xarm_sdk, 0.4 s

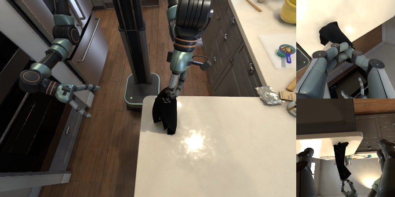R 591 -91 1048, 0 74 -67, -100 0 0, 126, tips 0 -75 146, 12 74 147, -12 74 147. L 621 280 1187, 42 -13 -90, 81 -39 44, 0, tips 0 9 146, 12 -2 148, -12 -3 146. Camera 859 242 1586, -47 -11 -88, -6 99 -9
right.set_servo_cartesian([591.3, -91.0, 1048.3, 179.6, 47.7, -90.6])
right.set_gripper_position(850)
right.move_thumb(0.0, -74.9, 145.6)
right.move_index(11.5, 73.6, 146.7)
right.move_middle(-11.5, 73.6, 146.7)
left.set_servo_cartesian([620.5, 280.0, 1186.7, 153.9, -3.6, 65.8])
left.set_gripper_position(0)
left.move_thumb(0.0, 9.0, 145.6)
left.move_index(11.5, -2.3, 147.7)
left.move_middle(-11.5, -3.4, 146.1)

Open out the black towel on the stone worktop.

right.set_servo_cartesian([591.2, -90.9, 1048.4, 179.6, 47.7, -90.6])
left.set_servo_cartesian([620.1, 298.5, 1177.2, 154.0, -2.4, 64.7])
left.move_thumb(0.0, 2.5, 143.0)
left.move_index(11.5, 4.9, 144.6)
left.move_middle(-11.5, 0.3, 145.1)
